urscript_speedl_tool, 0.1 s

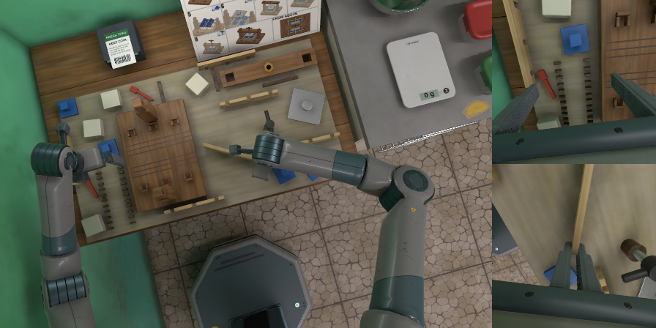R 57 1148 122, 0 100 0, 26 0 97, 9. L -430 1082 91, 0 100 0, 95 0 30, 128. Base. Camera 1199, 0 100 10, 100 0 0

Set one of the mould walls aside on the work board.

speedl(in_tool([-0.009, 0.003, 0.020, 0.00, 0.00, 0.00]), a=5) # right
rq_move(255) # right
speedl(in_tool([0.000, 0.000, 0.000, 0.00, 0.00, 0.00]), a=5) # left
rq_move(0) # left
set_base([0.000, 0.000, 0.00])
